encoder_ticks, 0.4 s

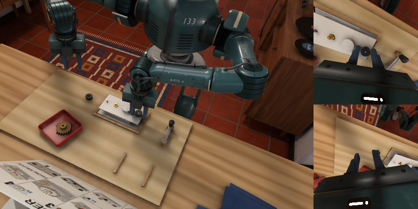R joints 113 67 -99 121 -76 96 -158, 369 -278 135, 0 0 -100, -53 85 0, 37. L joints 103 17 -102 103 101 -79 93, 400 12 60, 0 0 -100, -18 98 0, 34. Torso joints 359. Base. Camera 875 207 737, -62 -17 -77, -39 91 11
3339,2812,919,3425,1188,3142,249,37,3224,2244,883,3216,3194,1146,3110,34,359,0,0,2048

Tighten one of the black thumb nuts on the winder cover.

3339,2813,919,3425,1188,3142,249,37,3259,2235,843,3214,3224,1180,3676,34,359,0,0,2048
